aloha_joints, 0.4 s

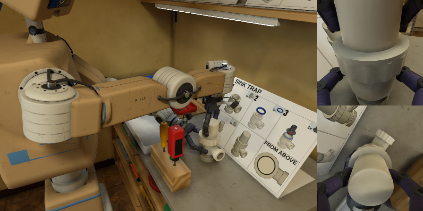R joints 79 -12 -1 12 -55 -93 -146, 533 -111 141, 0 -1 -100, -84 -55 1, 52, tips 0 -34 146, 0 35 146. L joints 42 -5 -46 41 -26 9 107, 536 -113 60, 46 -85 -26, -88 -48 0, 61, tips 0 42 146, 0 -36 146. Torso joints 572. Base. Camera 63 -688 624, 36 81 -47, 91 -41 -1
[0.734, -0.086, -0.810, 0.716, -0.450, 0.154, 1.874, 0.49, 0.000, 0.042, 0.146, 0.000, -0.036, 0.146, 1.386, -0.216, -0.010, 0.215, -0.953, -1.616, -2.554, 0.42, 0.000, -0.034, 0.146, 0.000, 0.035, 0.146, 0.572, 0.000, 0.000, 0.000]

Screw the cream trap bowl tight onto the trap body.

[0.734, -0.087, -0.809, 0.715, -0.450, 0.154, 1.875, 0.37, 0.000, 0.009, 0.138, 0.000, 0.010, 0.128, 1.337, -0.227, 0.036, 0.308, -0.932, -1.694, -1.822, 0.30, 0.000, -0.003, 0.135, 0.000, -0.010, 0.127, 0.572, 0.000, 0.000, 0.000]
